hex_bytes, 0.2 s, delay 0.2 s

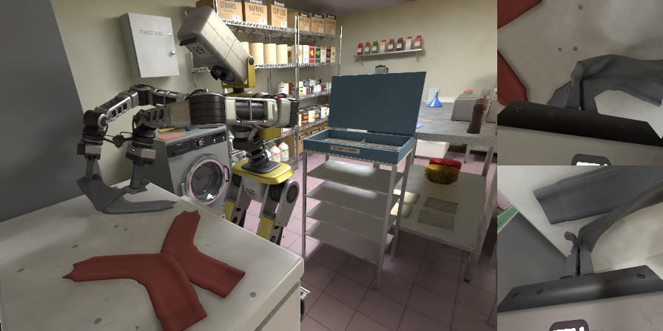R -617 312 854, -27 94 -19, 57 0 -82, 4. L -394 309 741, -27 92 -29, -73 0 68, 4. Base. Camera 1266, -2 34 94, 100 6 0

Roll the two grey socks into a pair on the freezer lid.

8A27F182D800800800F2F74D807824800800800F32800800800
